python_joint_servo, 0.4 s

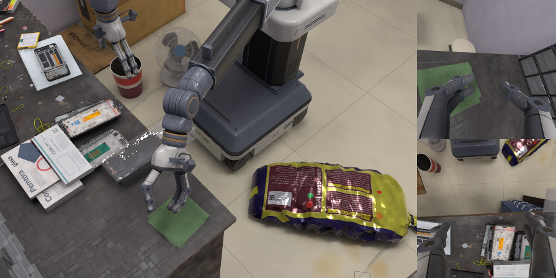R joints -23 103 263 0 -103 -67, 664 90 916, 0 0 -100, 0 100 0, 126, tips 0 -75 146, 12 74 147, -12 74 147. L joints 22 92 270 -14 -45 155, 842 529 869, 62 43 -66, 79 -30 54, 43, tips 0 31 146, 12 -29 147, -12 -29 147. Torso joints 501. Camera 1068 934 1768, -39 -43 -81, -75 66 1
right.servo_j([-0.401, 1.794, 0.263, -0.001, -1.795, -1.170])
right.gripper.move(0.126)
right.move_thumb(0.000, -0.075, 0.146)
right.move_index(0.012, 0.074, 0.147)
right.move_middle(-0.012, 0.074, 0.147)
left.servo_j([0.377, 1.603, 0.270, -0.244, -0.783, 2.705])
left.gripper.move(0.043)
left.move_thumb(0.000, 0.031, 0.146)
left.move_index(0.012, -0.029, 0.147)
left.move_middle(-0.012, -0.029, 0.147)
torso.move(0.501)

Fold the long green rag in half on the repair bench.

left.servo_j([0.462, 1.711, 0.261, 0.075, -1.029, 2.621])
left.gripper.move(0.110)
left.move_thumb(0.000, 0.068, 0.146)
left.move_index(0.012, -0.067, 0.147)
left.move_middle(-0.012, -0.064, 0.147)
